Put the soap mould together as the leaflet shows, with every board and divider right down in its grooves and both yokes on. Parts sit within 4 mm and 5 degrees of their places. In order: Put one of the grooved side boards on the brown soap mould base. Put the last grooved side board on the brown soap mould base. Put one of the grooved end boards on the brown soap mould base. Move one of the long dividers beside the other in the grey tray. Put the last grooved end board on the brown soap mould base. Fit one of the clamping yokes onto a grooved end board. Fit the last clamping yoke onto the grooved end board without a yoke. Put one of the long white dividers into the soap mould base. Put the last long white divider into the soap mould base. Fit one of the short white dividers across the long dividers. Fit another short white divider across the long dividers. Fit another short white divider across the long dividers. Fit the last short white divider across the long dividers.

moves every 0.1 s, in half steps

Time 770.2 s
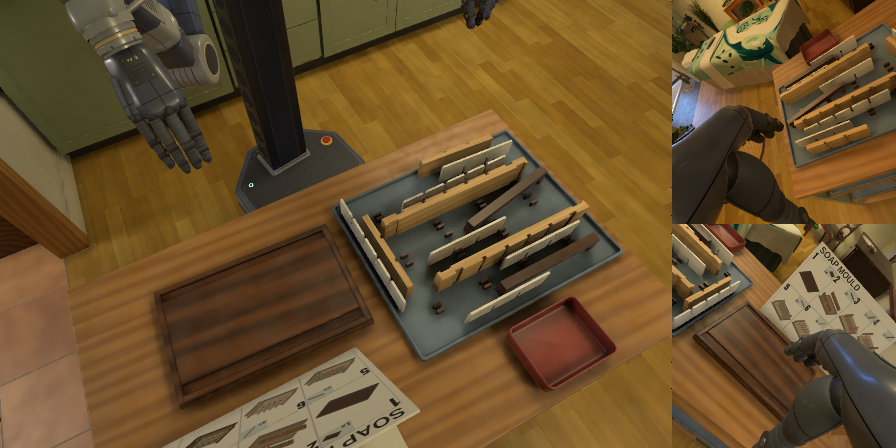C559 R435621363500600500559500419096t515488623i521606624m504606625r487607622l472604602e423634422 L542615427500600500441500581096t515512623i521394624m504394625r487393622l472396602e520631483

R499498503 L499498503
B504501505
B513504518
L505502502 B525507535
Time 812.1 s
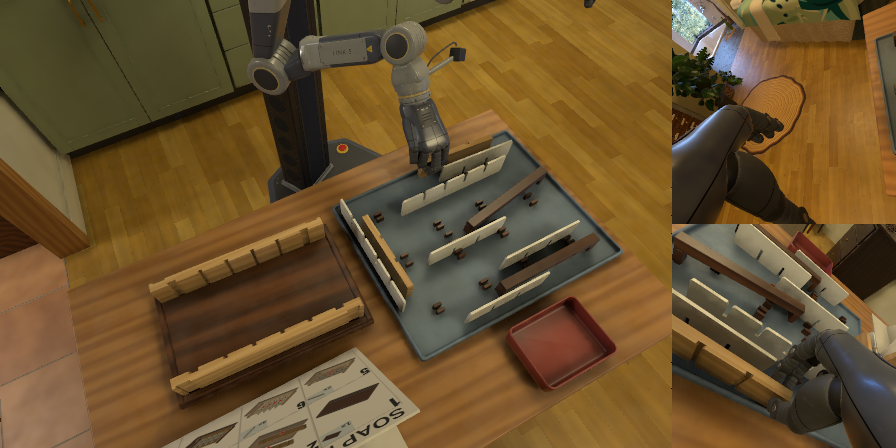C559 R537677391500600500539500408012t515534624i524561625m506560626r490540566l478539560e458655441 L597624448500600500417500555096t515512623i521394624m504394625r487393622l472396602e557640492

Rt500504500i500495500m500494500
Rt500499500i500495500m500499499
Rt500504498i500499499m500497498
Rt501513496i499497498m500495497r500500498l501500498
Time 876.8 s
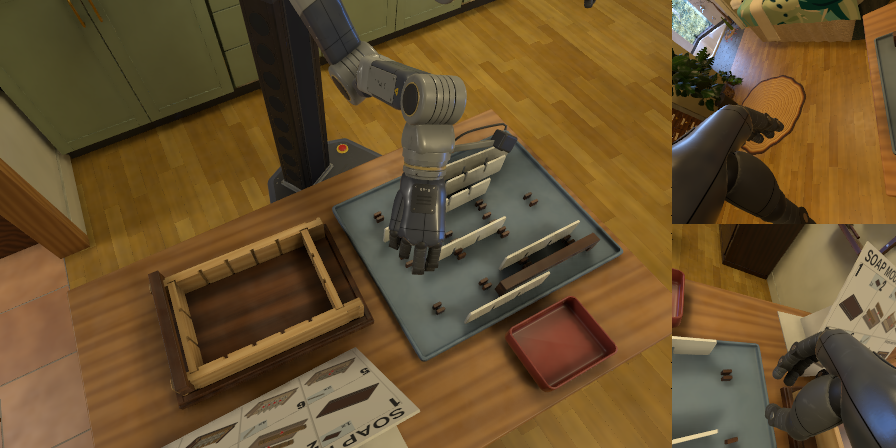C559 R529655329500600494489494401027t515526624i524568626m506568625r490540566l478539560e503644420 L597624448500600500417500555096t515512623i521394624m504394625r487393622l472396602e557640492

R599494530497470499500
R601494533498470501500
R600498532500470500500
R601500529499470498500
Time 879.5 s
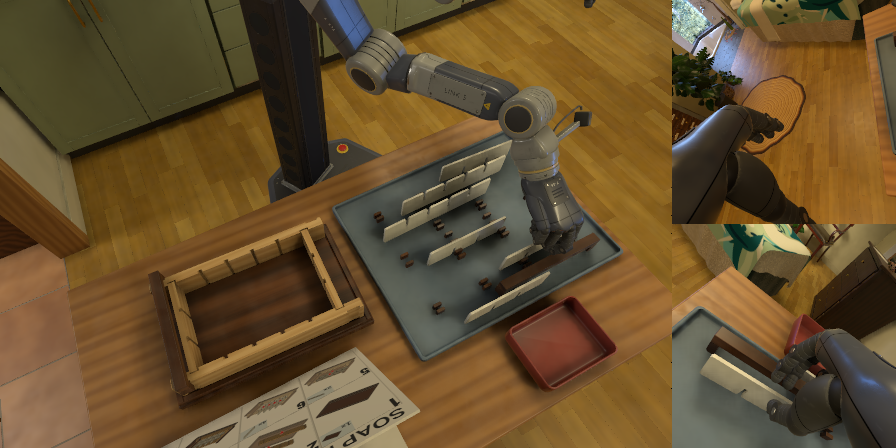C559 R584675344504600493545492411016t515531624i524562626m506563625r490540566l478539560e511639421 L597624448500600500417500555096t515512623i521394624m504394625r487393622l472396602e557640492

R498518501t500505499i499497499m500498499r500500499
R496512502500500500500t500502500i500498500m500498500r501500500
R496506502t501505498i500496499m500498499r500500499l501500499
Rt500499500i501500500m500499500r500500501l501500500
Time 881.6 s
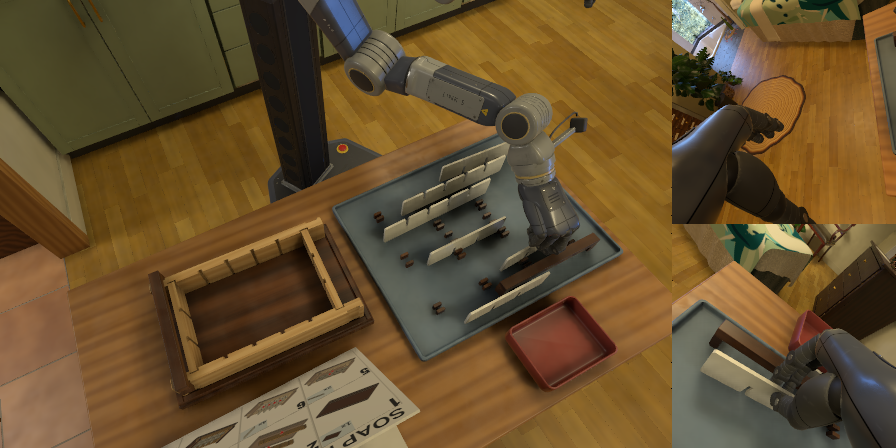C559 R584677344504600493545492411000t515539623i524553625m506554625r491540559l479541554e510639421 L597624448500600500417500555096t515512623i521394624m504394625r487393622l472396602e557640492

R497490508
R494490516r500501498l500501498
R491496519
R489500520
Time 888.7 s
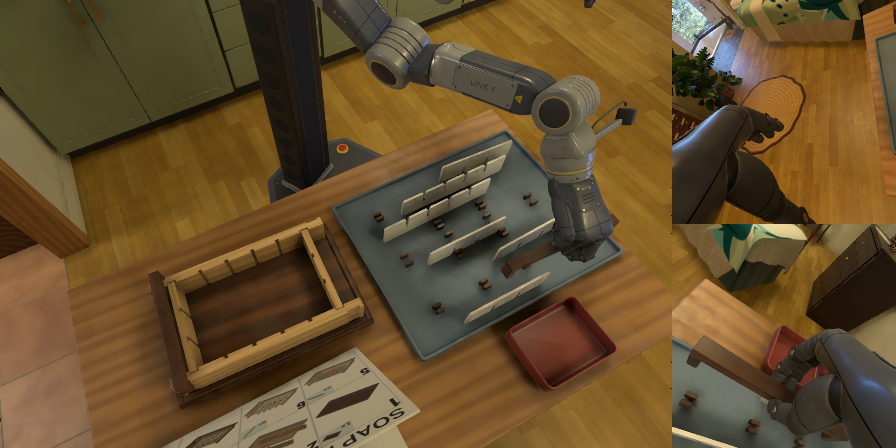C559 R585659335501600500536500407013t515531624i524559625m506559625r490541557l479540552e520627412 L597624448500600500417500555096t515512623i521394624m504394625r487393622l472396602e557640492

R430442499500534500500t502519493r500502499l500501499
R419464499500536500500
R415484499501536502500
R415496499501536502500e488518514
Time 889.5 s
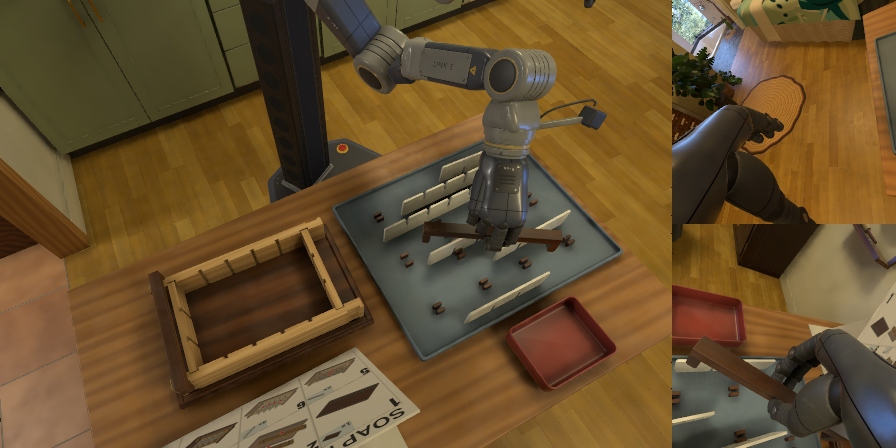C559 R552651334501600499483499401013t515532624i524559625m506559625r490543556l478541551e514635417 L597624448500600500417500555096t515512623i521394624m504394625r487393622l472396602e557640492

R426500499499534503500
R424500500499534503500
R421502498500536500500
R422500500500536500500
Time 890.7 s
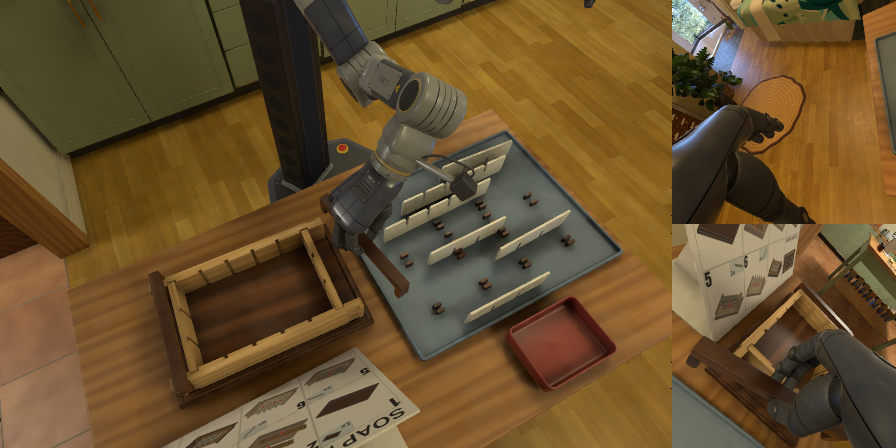C559 R500652332498600499417498445013t515532624i524559625m506559625r490543556l478541551e506639414 L597624448500600500417500555096t515512623i521394624m504394625r487393622l472396602e557640492

R420524501498530501500
R448530500501522502500
R478532500501512502500
R494518502
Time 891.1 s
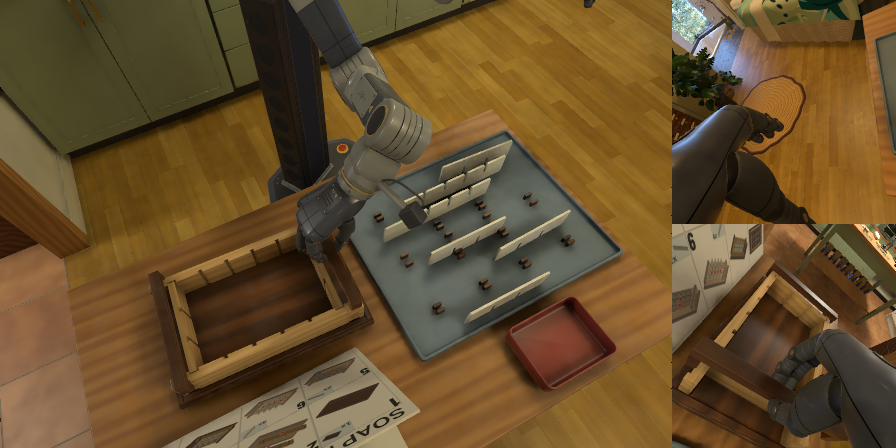C559 R488658331498600499409497459013t515532624i524559625m506559625r490543556l478541551e503641413 L597624448500600500417500555096t515512623i521394624m504394625r487393622l472396602e557640492

R499504503
hold
hold
hold
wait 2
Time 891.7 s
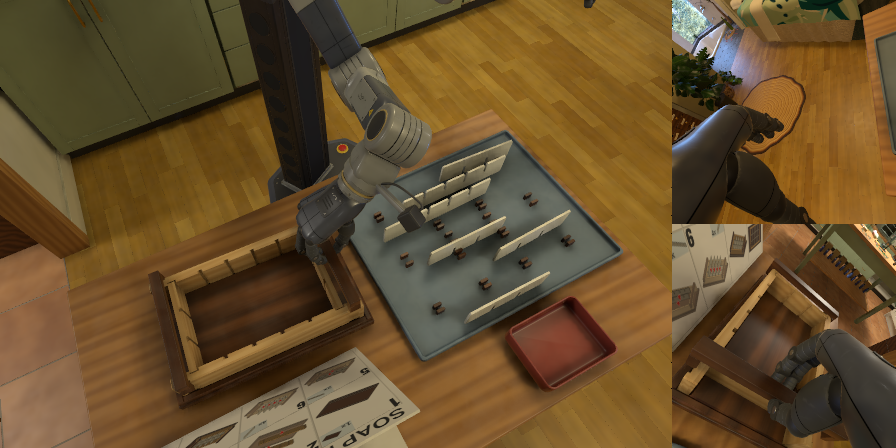C559 R488659332497600499409497460013t515532624i524559625m506559625r490543556l478541551e502642413 L597624448500600500417500555096t515512623i521394624m504394625r487393622l472396602e557640492

R502498504
hold
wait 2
R499500503
R500504500499502498500
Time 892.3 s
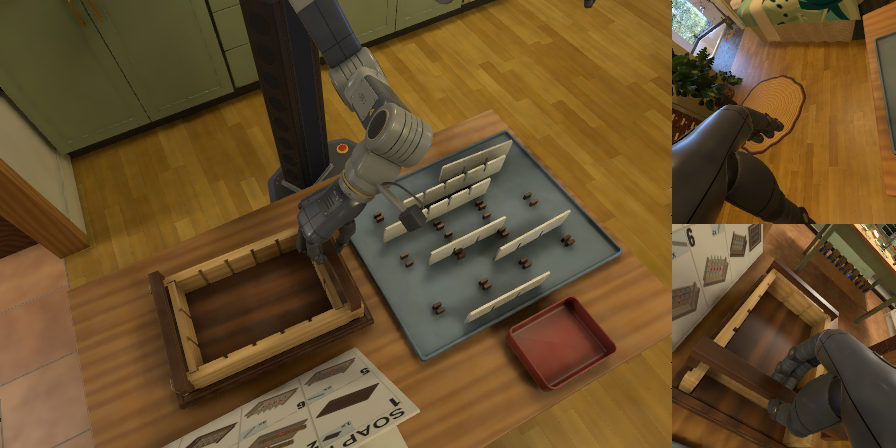C559 R488659332497600499409497460013t515532624i524559625m506559625r490543556l478541551e502642413 L597624448500600500417500555096t515512623i521394624m504394625r487393622l472396602e557640492

R504508498501504497500
R504508498
R500510500
R499510503
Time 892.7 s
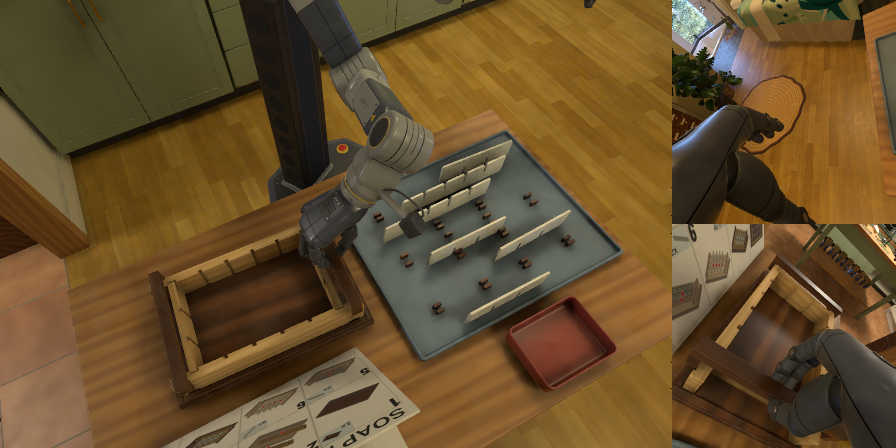C559 R489662331498600500408498461013t515532624i524559625m506559625r490543556l478541551e503642413 L597624447500600500417500555096t515512623i521394624m504394625r487393622l472396602e557640492

R499510503
R499510503
R499510503
R501510502
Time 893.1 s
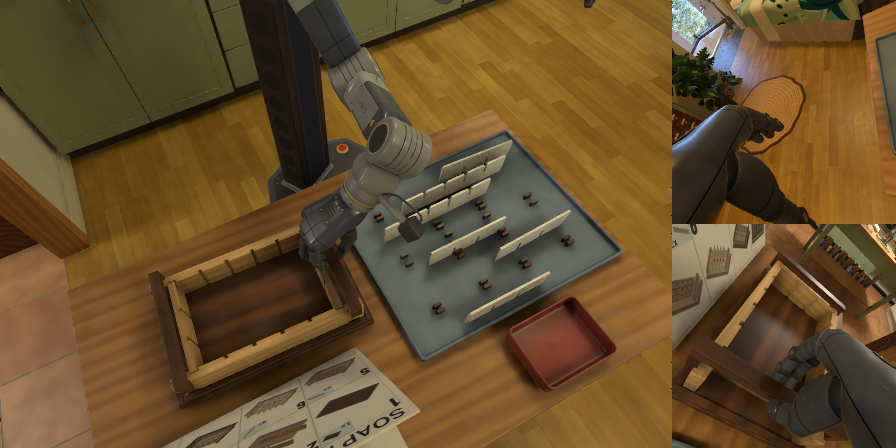C559 R489664331498600500408498461013t515532624i524559625m506559625r490543556l478541551e502642414 L597624448500600500417500555096t515512623i521394624m504394625r487393622l472396602e557640492

R501510502
R499510503
R499510503
R499510503
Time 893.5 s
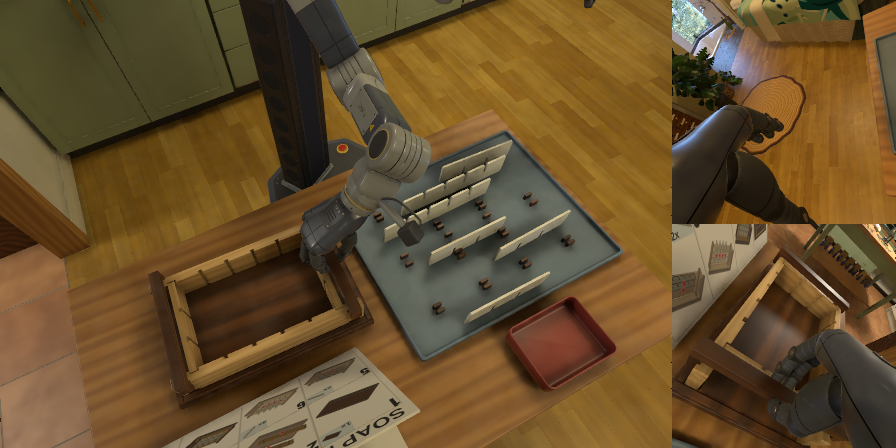C559 R489667331498600500408498461013t515532624i524559625m506559625r490543556l478541551e501643415 L597624448500600500417500555096t515512623i521394624m504394625r487393622l472396602e557640492

R499510503
R499508503
R499508503
R499498503
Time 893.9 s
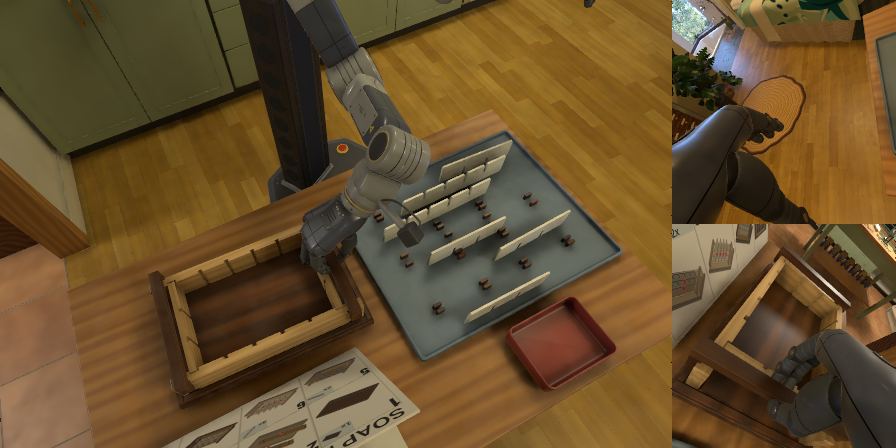C559 R489668331498600499408498461013t515531624i524559625m506559625r490543556l478541551e501643415 L597624448500600500417500555096t515512623i521394624m504394625r487393622l472396602e557640492

hold
hold
hold
hold
hold
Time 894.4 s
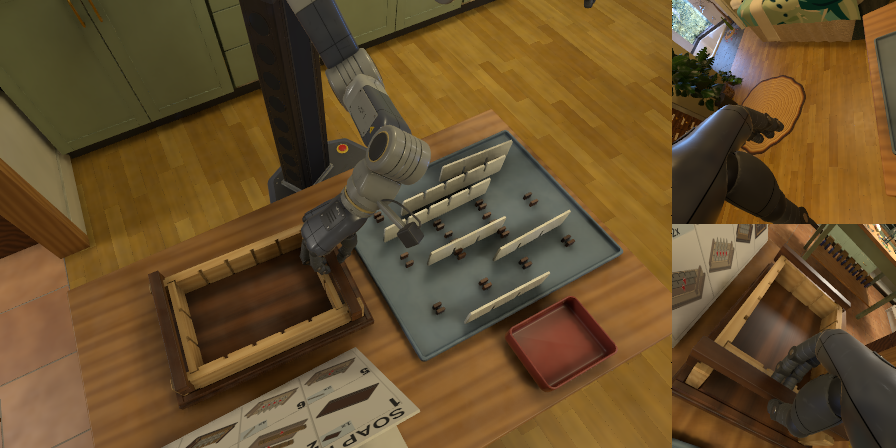C559 R489668331498600499408498461013t515532624i524559625m506559625r490543556l478541551e501643415 L597624448500600500417500555096t515512623i521394624m504394625r487393622l472396602e557640492

Rt500510497i499495498m500495498
Rt500501500i499500500m500499500
Rt500499500i500502500m500502500
Rt500498500i500503500m500503500
Rt500497500i500504500m500504500
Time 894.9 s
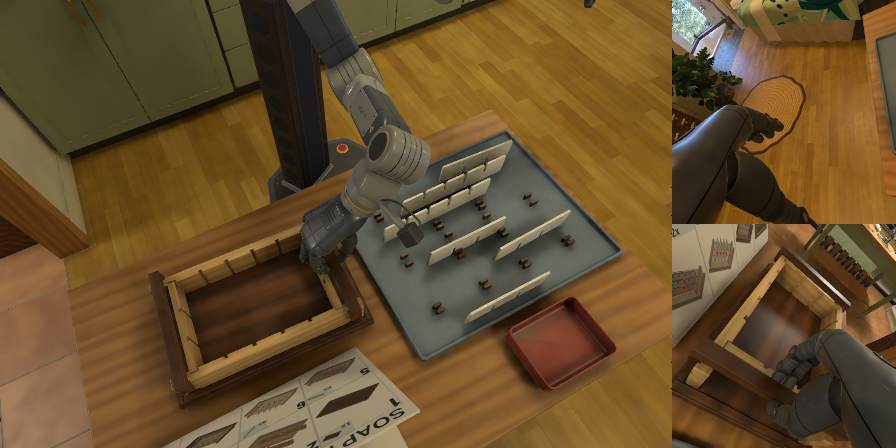C559 R489668331498600500408498461017t515529624i524561625m506562625r490543556l478541551e501643415 L597624448500600500417500555096t515512623i521394624m504394625r487393622l472396602e557640492

Rt500495500i500507500m500506500r500499502l500499501
Rt500497500m500506500r500497503l500499503
Ri500505500m500505500r500499505l501498506
Rt501500500i500501500r500499503l501499505
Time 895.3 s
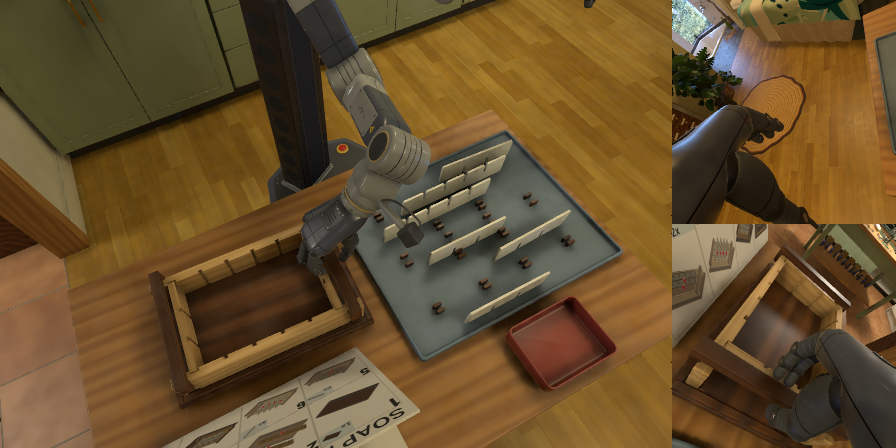C559 R489668331498600500408498461027t514526624i524568625m506568625r490541559l478540554e501643415 L597624448500600500417500555096t515512623i521394624m504394625r487393622l472396602e557640492

Rr500501505
Rr500499505l500500502
Rm500499500l500500502
Rr500500502
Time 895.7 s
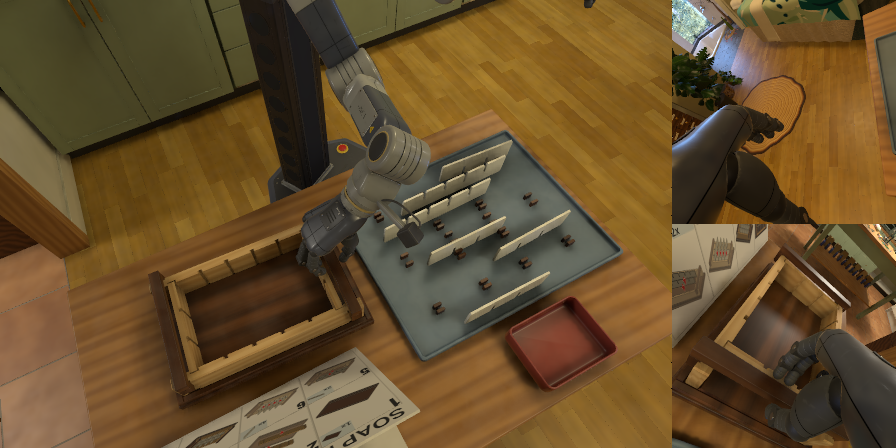C559 R489668331498600500408498461028t515526624i524568625m506568625r490540565l478539558e501643415 L597624448500600500417500555096t515512623i521394624m504394625r487393622l472396602e557640492

Rr500500501l500500502
hold
R500486500
R500466500
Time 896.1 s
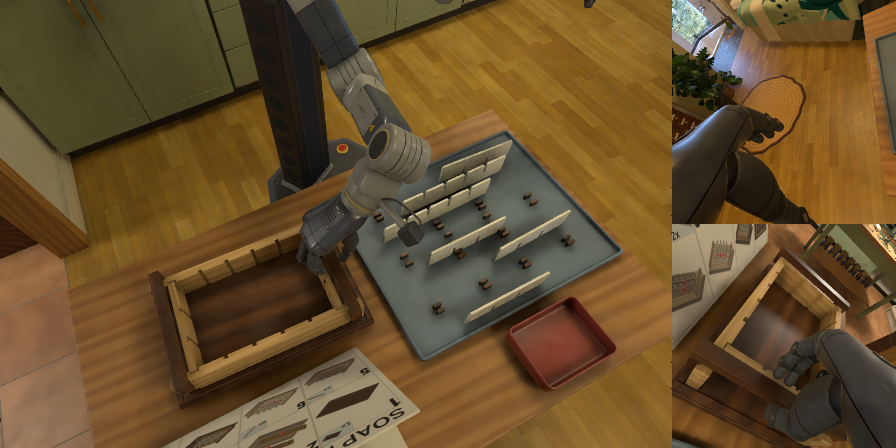C559 R489666331498600500408498461027t515526624i524568625m506568625r490540566l478539560e501643414 L597624448500600500417500555096t515512623i521394624m504394625r487393622l472396602e557640492

R507452506500494500500
R520450516500480500500
R532460525498470501500
R540476533499466503500
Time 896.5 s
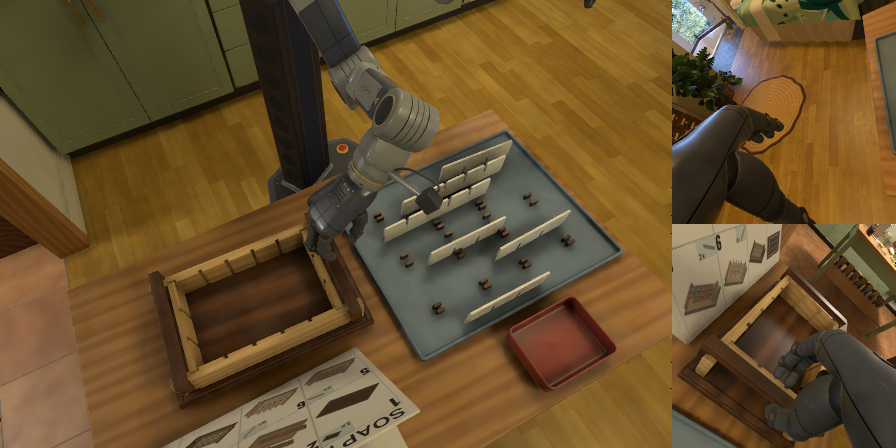C559 R494657334498600499415498447027t515526624i524568625m506568625r490540566l478539560e502643416 L597624448500600500417500555096t515512623i521394624m504394625r487393622l472396602e557640492

R545486535499466503500
R544492533500464500500
R544496532500464500500
R541498530500466500500
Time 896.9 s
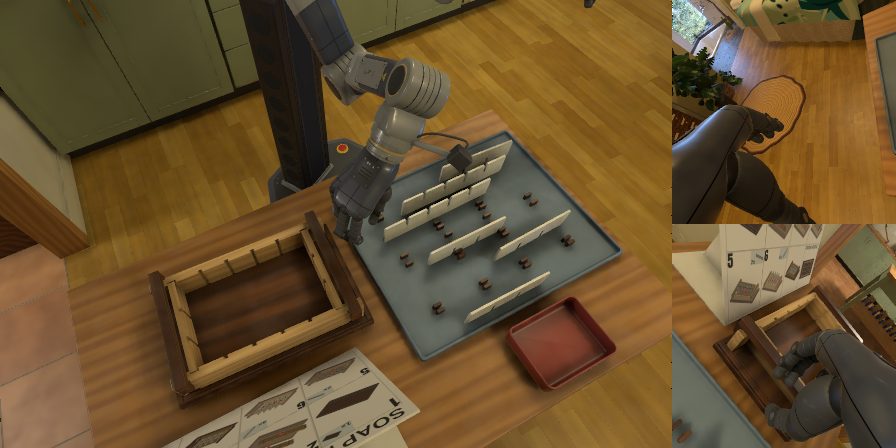C559 R504655341497600498433496426027t515526624i524568625m506568625r490540566l478539560e499646423 L597624448500600500417500555096t515512623i521394624m504394625r487393622l472396602e557640492

R541500530498466501500
R541500530498464501500
R538498529500464500500
R536498528500464500500
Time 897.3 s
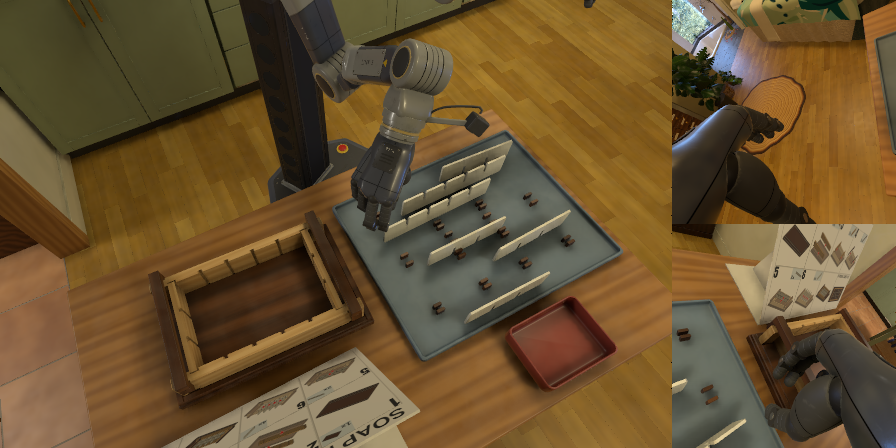C559 R513655347498600496455495411027t515526624i524568625m506568625r490540566l478539560e494649428 L597624448500600500417500555096t515512623i521394624m504394625r487393622l472396602e557640492

R536498528500464500500
R536498528499464498500
R538498528497466499500
R538498529498466501500
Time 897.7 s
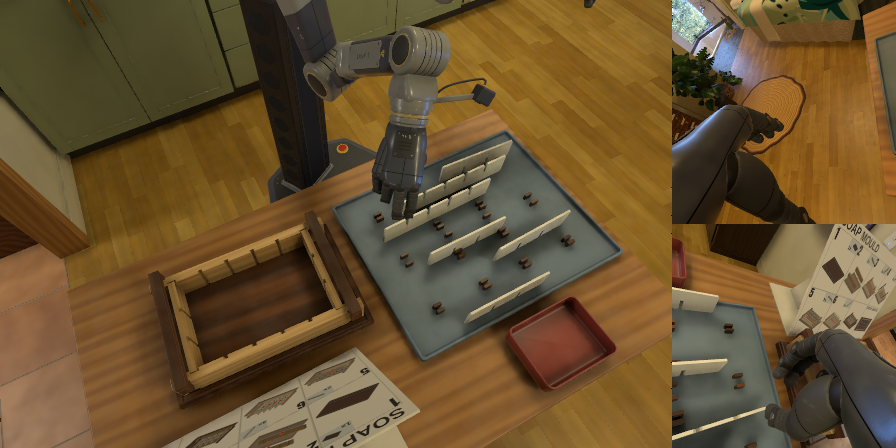C559 R522655353499600494481494402027t515526624i524568625m506568625r490540566l478539560e489652431 L597624448500600500417500555096t515512623i521394624m504394625r487393622l472396602e557640492

R538500528500464500500
R538502528499464498500
R538504529497466499500
R540506529497466499500
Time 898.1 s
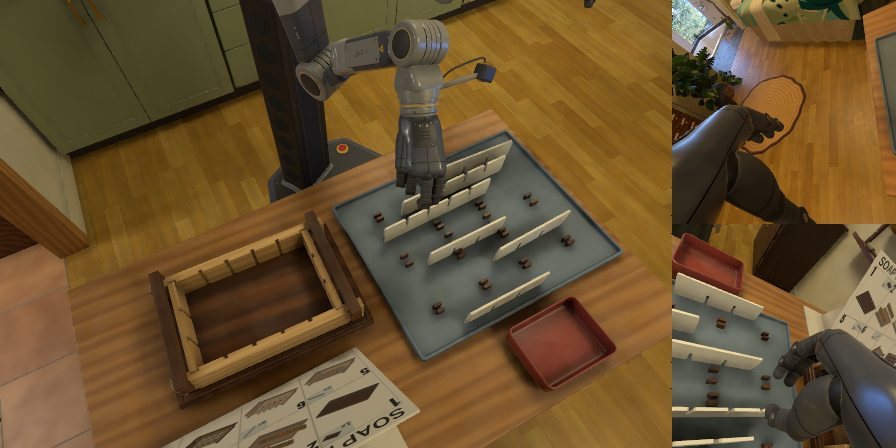C559 R531656359500600493508493401027t515526624i524568625m506568625r490540566l478539560e485653434 L597624448500600500417500555096t515512623i521394624m504394625r487393622l472396602e557640492

R540514529500464500500
R538524528500464500500
R531538522499466498500
R521548515499468498500
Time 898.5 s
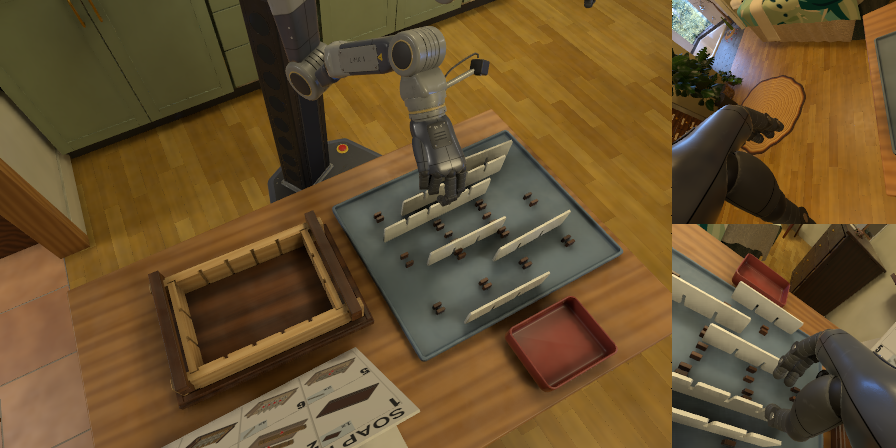C559 R539663364502600493534493406027t515526624i524568625m506567625r490540566l478539560e479654436 L597624448500600500417500555096t515512623i521394624m504394625r487393622l472396602e557640492

R511546511499472498500
R505538507499482498500
R500524504499490498500
R499510503
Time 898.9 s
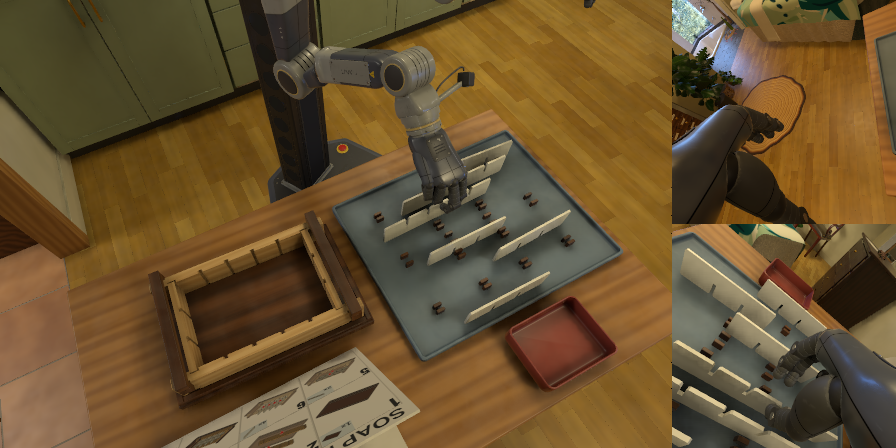C559 R540670365504600493546492412027t515526624i524568625m506567625r490540566l478539560e473655437 L597624448500600500417500555096t515512623i521394624m504394625r487393622l472396602e557640492

R498500501
hold
R498498501
hold
R498500501t500503500i500497500m500496500
R498508501t500504500i500496500
R498516501t500504500m500495500
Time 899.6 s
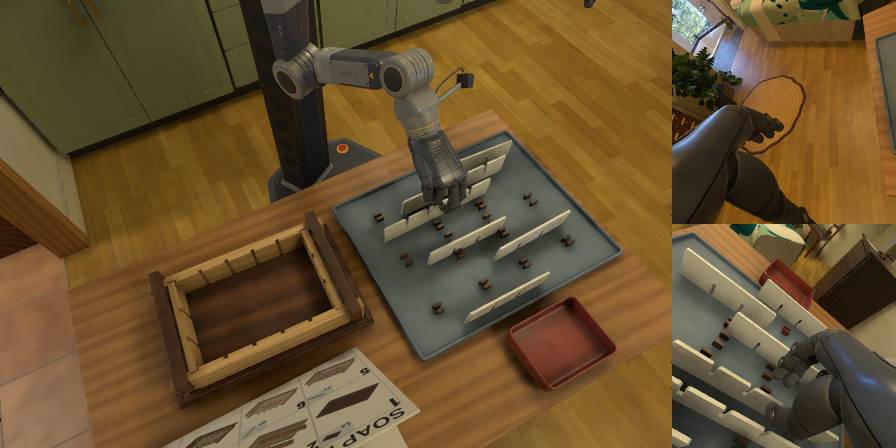C559 R540671365504600493546492411022t515528624i524565625m506565625r490540566l478539560e472655438 L597624448500600500417500555096t515512623i521394624m504394625r487393622l472396602e557640492

R501522502t500504500i500496500m500495500
R501522502t500503500i500496500
R499516503t500503500i500496500
R499510503t500501500i500499500m501500500
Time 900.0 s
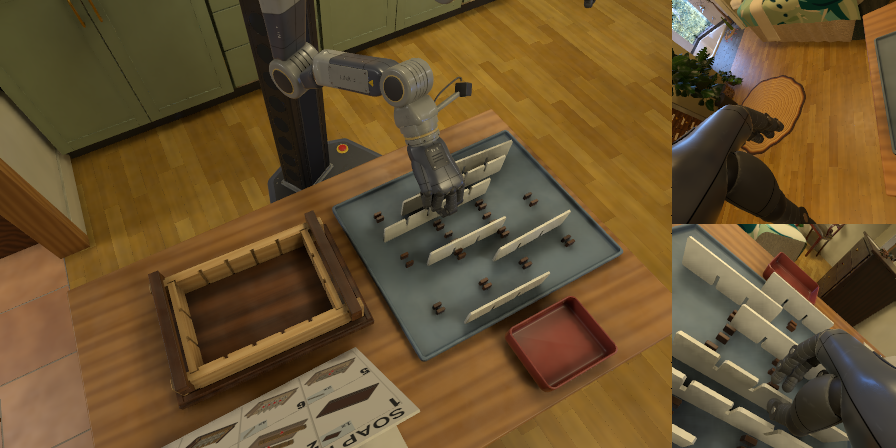C559 R540675365504600493546492411013t515532624i524561625m506560625r490540566l478539560e470655438 L597624448500600500417500555096t515512623i521394624m504394625r487393622l472396602e557640492

Rt500504499i500499500m500497499l501500499
Rt500502500i500499500m500499500l501500500
Rt500505499i500498499m500498499
Rt501511497i499494498m500495498r500500497l500500498
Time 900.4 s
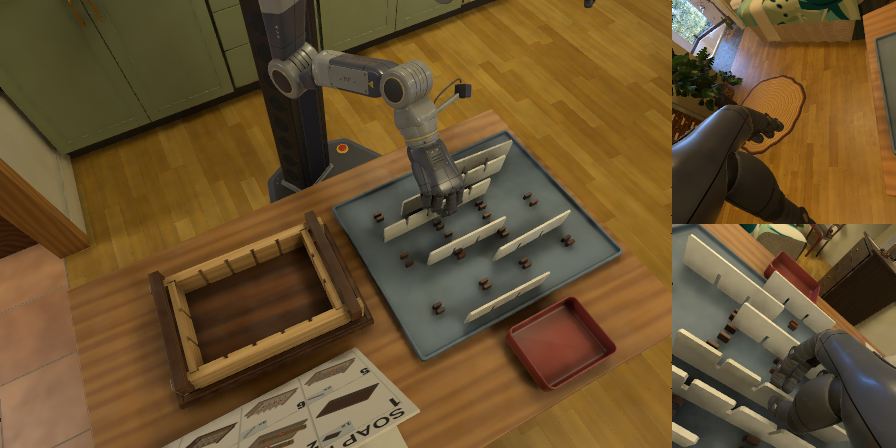C559 R540676365504600493546492411009t516535624i524559625m506558625r490540566l479539559e470655438 L597624448500600500417500555096t515512623i521394624m504394625r487393622l472396602e557640492

Rt499500500i500500501m500500501r499500500l499500500
Rt499498501i500500501m500499501r500500501l500500501
Rt499498500i500502500m500501500l500500501
Rt501509498i499496499m500495498r500500498l501500498
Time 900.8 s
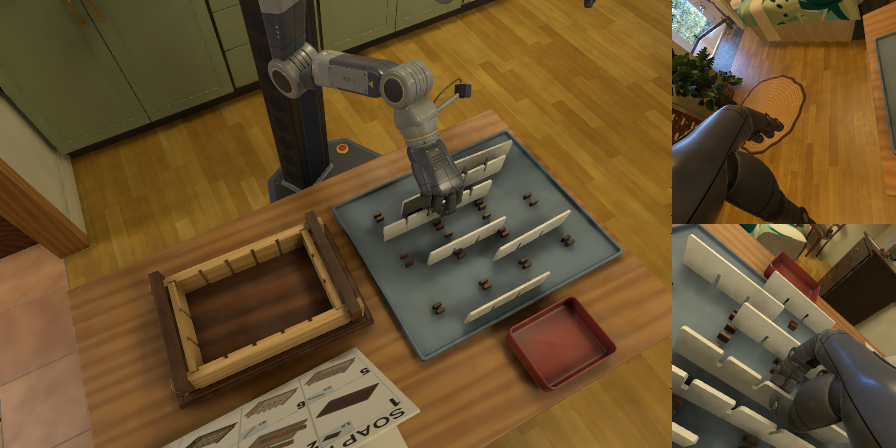C559 R540676365504600493546492411006t515537623i523558625m506557625r490540566l478539560e470655438 L597624448500600500417500555096t515512623i521394624m504394625r487393622l472396602e557640492

Rt502517494i499493497m499492496r500500497
Rt500498502i501498501m500500501r500500501l500500501
Rt500498500i501500500r500500502l500500502
Rt500506498i499497499m500497499r500500499l500501500
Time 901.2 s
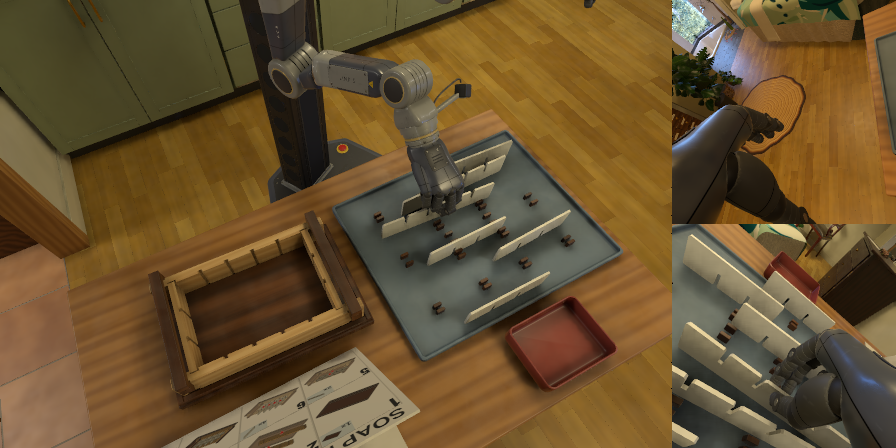C559 R540676365504600493546492411003t515538624i524556625m506556625r490540566l479539559e470655438 L597624448500600500417500555096t515512623i521394624m504394625r487393622l472396602e557640492

Rt501516493i498494497m500493496r500500497l501500497
Rt502516494i498493497m499493496l501500497
Rt502515494i499493497m499492496r500500497l501501498
Rr500500497l501500498
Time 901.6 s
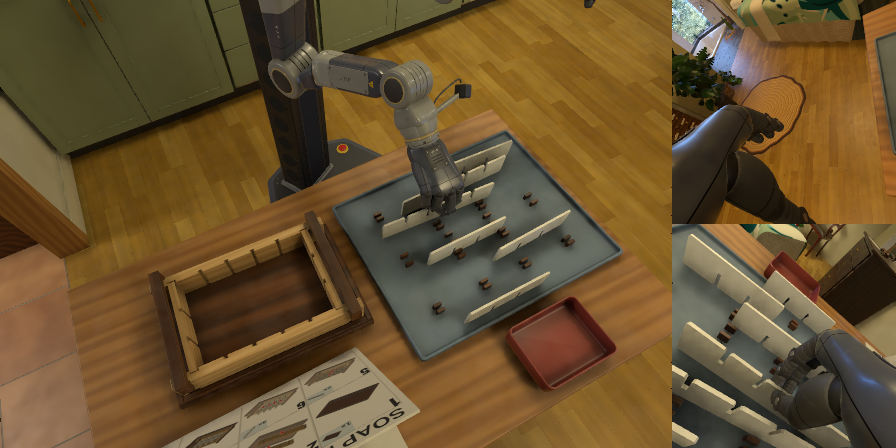C559 R540676365504600493546492411000t515541623i523556624m506555624r490540562l479540556e470655438 L597624448500600500417500555096t515512623i521394624m504394625r487393622l472396602e557640492

Rl500500498
Rm500493497r500500497l500500498
hold
R498496501r500501497l500501498
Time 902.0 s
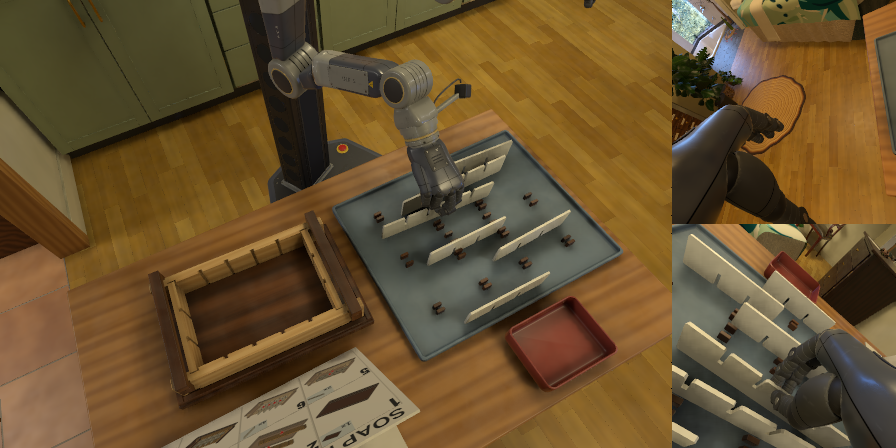C559 R540676365504600493546492411000t516541623i523556624m506555624r490540559l479540554e470655438 L597624448500600500417500555096t515512623i521394624m504394625r487393622l472396602e557640492

R499476503
R499454503
R501438502i499492497r499501499l500501499
R498430501
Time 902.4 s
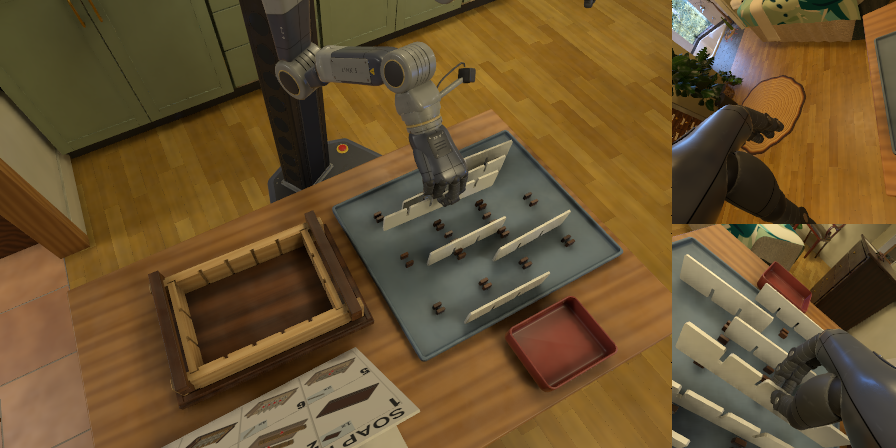C559 R540666365504600493546492411000t516541623i524556624m506555624r490541557l478541552e474655437 L597624448500600500417500555096t515512623i521394624m504394625r487393622l472396602e557640492

R490422496
R475418487r500501499l500501499
R451430471500502500500
R429452454
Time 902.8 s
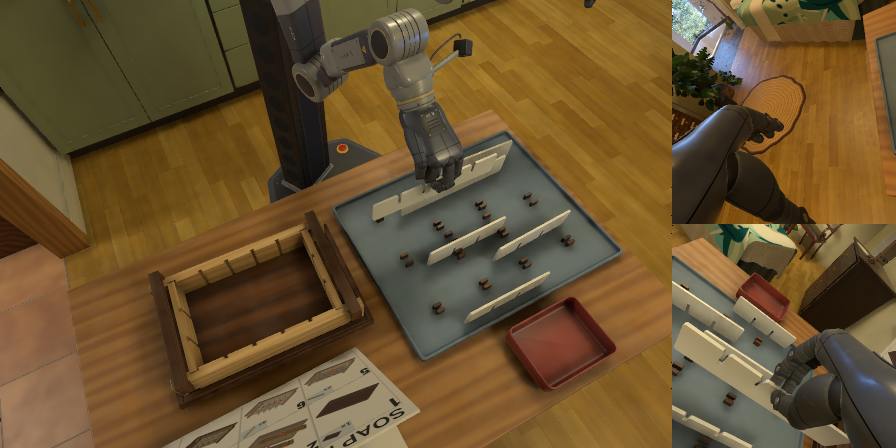C559 R533650360504600493545492411000t516541623i524555624m506555624r490542556l478542551e483653433 L598624448500600500417500555096t515512623i521394624m504394625r487393622l472396602e557640492

R414474445500502500500
R407488444
R407496444500502500500
R408500446e513492475
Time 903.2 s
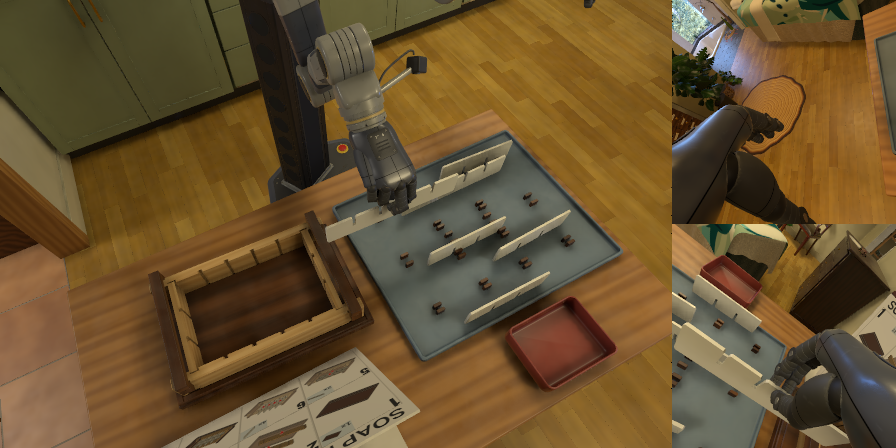C559 R513648347504600493544492411000t516541623i524555624m506555624r490542556l478542551e485652428 L597624448500600500417500555096t515512623i521394624m504394625r487393622l472396602e557640492

R409500445498504501500
R409500445
R407500444
R406502442500502500500
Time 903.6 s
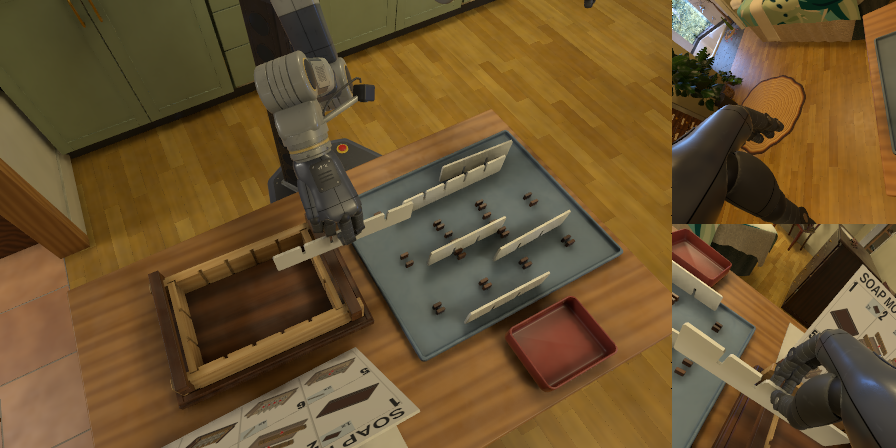C559 R493649334504600493543492410000t516541623i524555624m506555624r490542556l478542551e488650419 L597624448500600500417500555096t515512623i521394624m504394625r487393622l472396602e557640493

R408502441500504500500
R410500440
R410498440498502501500
R409500443
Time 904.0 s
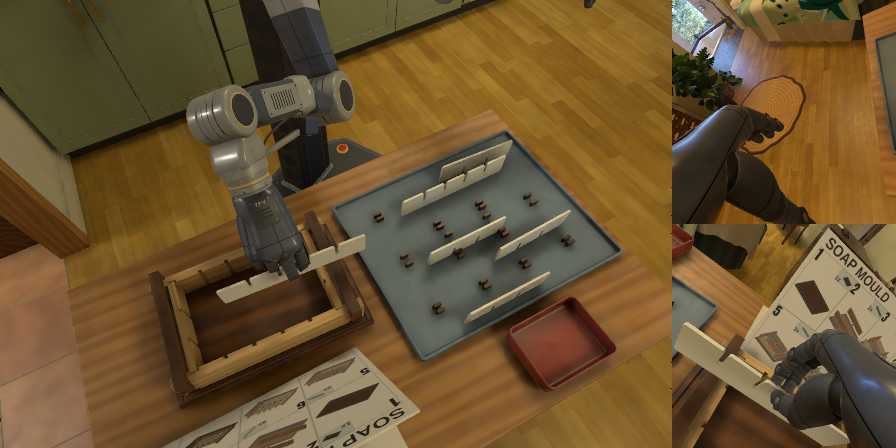C559 R472649320504600493541492409000t516541623i524555624m506555624r490542556l478542551e487644404 L597624447500600500417500555096t515512623i521394624m504394625r487393622l472396602e557640493

R413510448498502501500
R424522454
R453530472498502501500
R481532491
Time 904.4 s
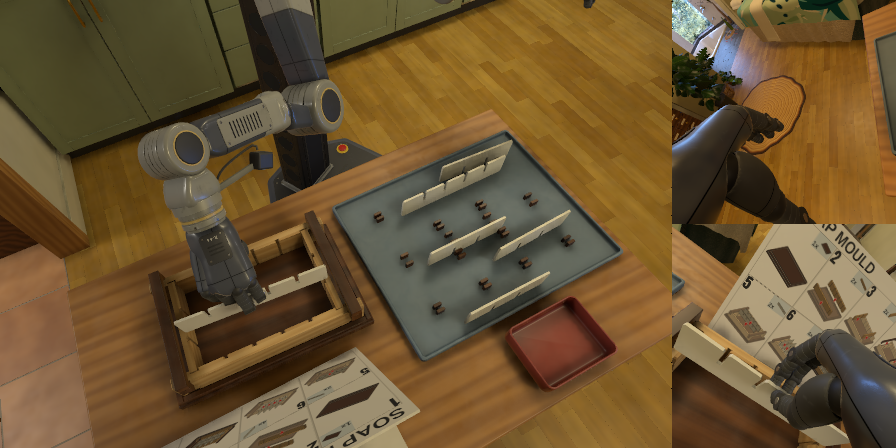C559 R459655311504600492540492409000t516541623i524555624m506555624r490542556l478542551e481640394 L597624447500600500417500555096t515512623i521394624m504394625r487393622l472396602e557640493

R496520500
hold
hold
hold
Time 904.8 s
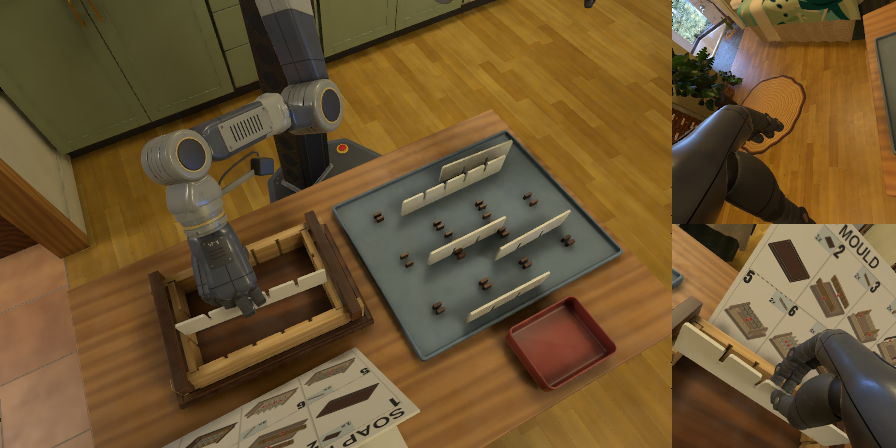C559 R459657311503600492540491409000t516541623i524555624m506555624r490542556l478542551e481641395 L597624448500600500417500555096t515512623i521394624m504394625r487393622l472396602e557640493

R498496505497496497500
R494496507495492493500
R493496505496494495500
hold
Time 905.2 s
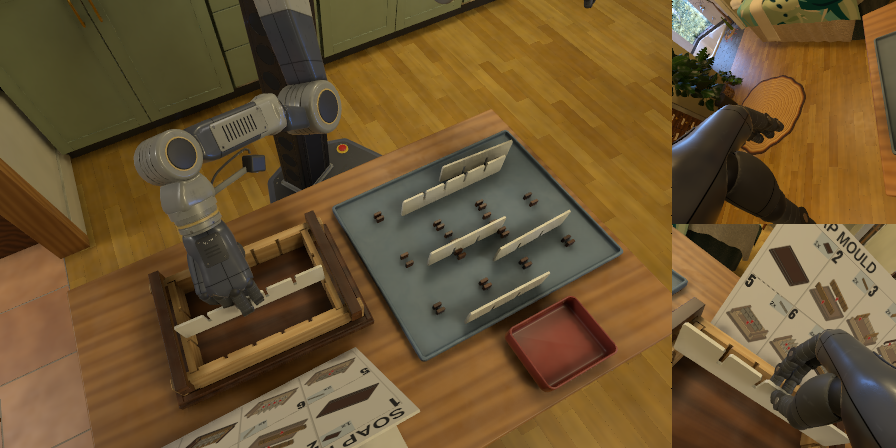C559 R458656312507599490543488411000t516541623i524555624m506555624r490542556l478542551e480641395 L597624447500600500417500555096t515512623i521394624m504394625r487393622l472396602e557640492

hold
hold
R502498504
hold
R502502504499498498500
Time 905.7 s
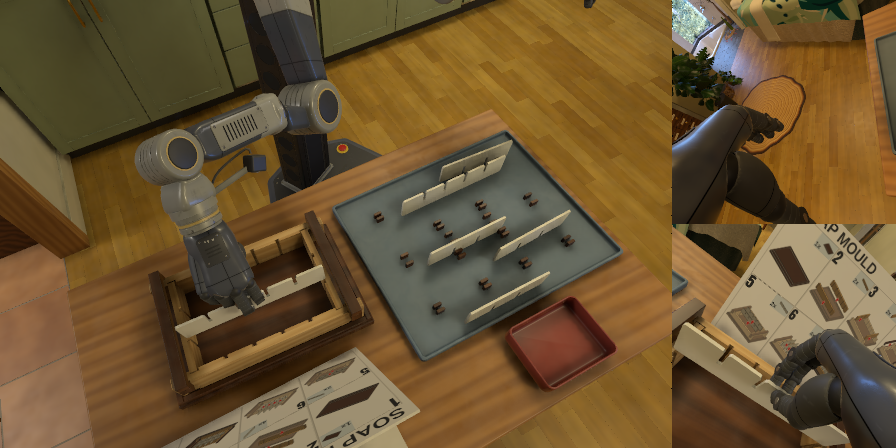C559 R458656312507599490543488411000t516541623i524555624m506555624r490542556l478542551e480641395 L597624447500600500417500555096t515512623i521394624m504394625r487393622l472396602e557640493

R501506502
R499508503
R496506502t502516494i498492497r500501500
R494506500
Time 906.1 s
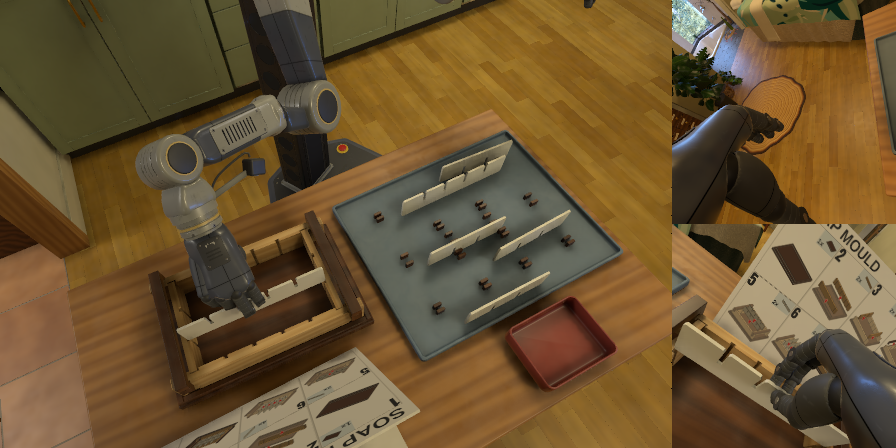C559 R458658311507599490544487411000t516541623i524556624m506555625r490543556l478542551e480641396 L597624447500600500417500555096t515512623i521394624m504394625r487393622l472396602e557640493

R496506502
R499508503
R499508503
R502508504499500503500
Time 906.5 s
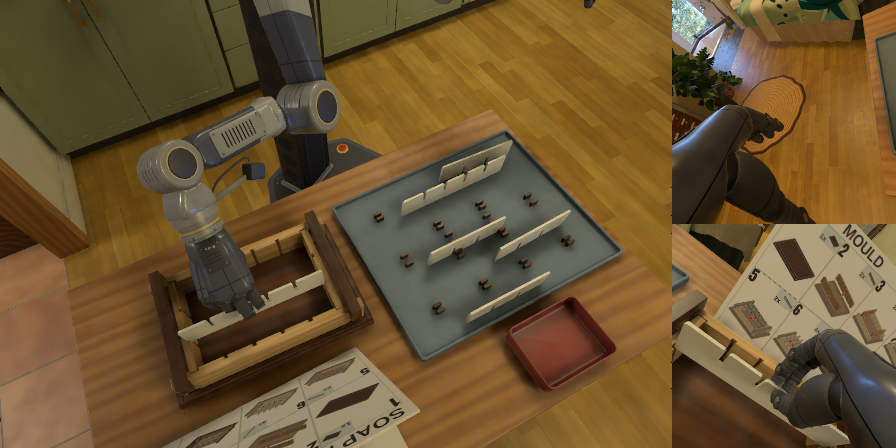C559 R458661311507599490544487411000t516542623i523556624m506555625r490543556l478542551e479642396 L597624447500600500417500555096t515512623i521394624m504394625r487393622l472396602e557640493

R502508504498500505500
R502506506
R504506505499500503500
R502508504
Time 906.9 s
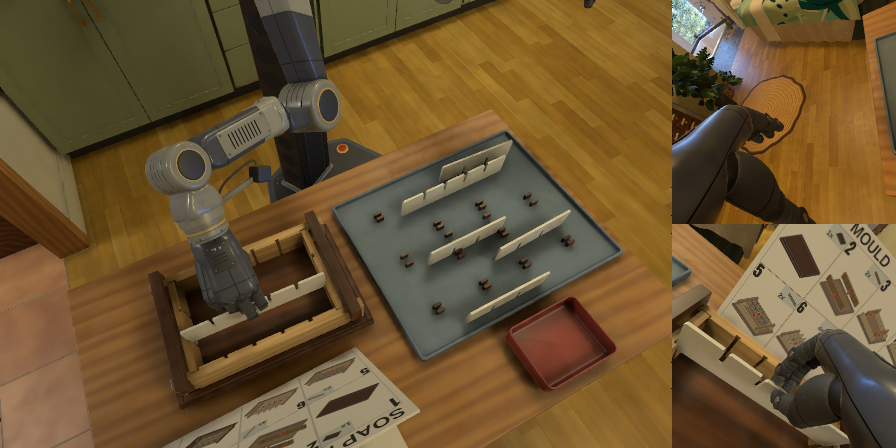C559 R458663312504599489544488411000t516542623i523556624m506555625r490543556l478542551e480643398 L597624447500600500417500555096t515512623i521394624m504394625r487393622l472396602e557640493

R499510503
R499510503
R499508503
R499508503
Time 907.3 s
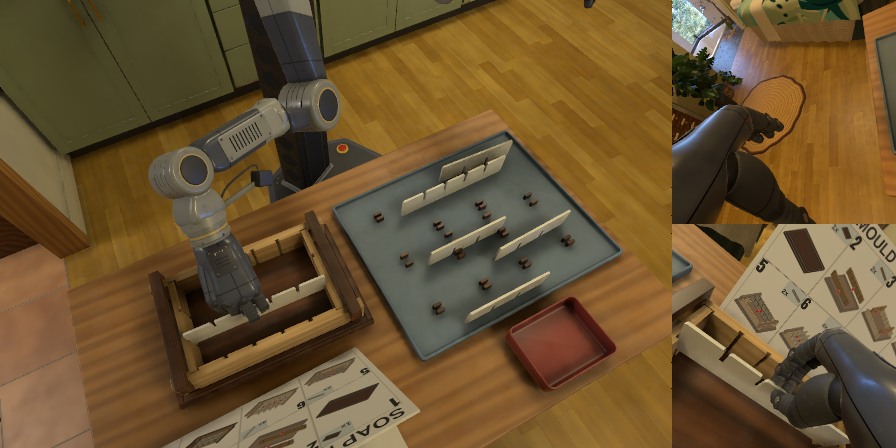C559 R458665312504599489544488411000t516542623i523556624m506555625r490543556l478542551e480644399 L597624447500600500417500555096t515512623i521394624m504394625r487393622l472396602e557640492

R499508503
R500508504
R500510504
R501510502
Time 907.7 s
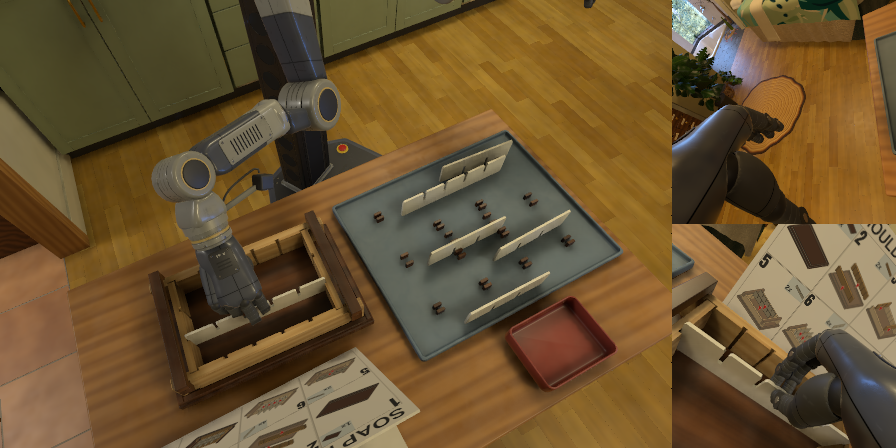C559 R458668312504599489544488411000t516542623i523556624m506555625r490543556l478542551e480644400 L597624447500600500417500555096t515512623i521394624m504394625r487393622l472396602e557640493

R501508502
R499508503
R499508503
R501508502e507500501
